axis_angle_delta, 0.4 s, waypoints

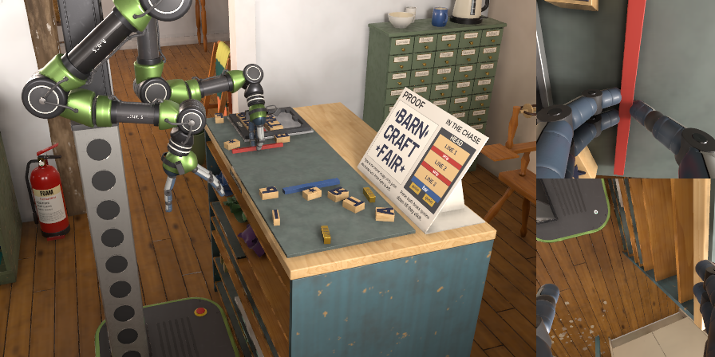R 108 -226 96, 27 -3 -96, 96 -11 27, 126, tips 0 -75 146, 12 74 147, -12 74 147. L 403 199 27, 0 0 -100, 2 -100 0, 7, tips 0 12 145, 12 -12 146, -12 -12 146. Base. Camera -92 -1599 876, 25 85 -47, 96 -29 -1

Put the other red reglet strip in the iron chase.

right position: 0.0 0.0 0.0; rotation: -0.65 -0.76 0.04 0.3; index: 0.0 0.0 0.0; middle: 0.0 0.0 0.0
left position: 0.1 0.0 3.5; rotation: 0.99 -0.12 0.09 0.7; gripper: 0.0; thumb: 0.0 -1.1 -0.5; index: 0.0 0.9 -0.4; middle: 0.0 1.0 -0.4
base: 0.0 0.0 0.0
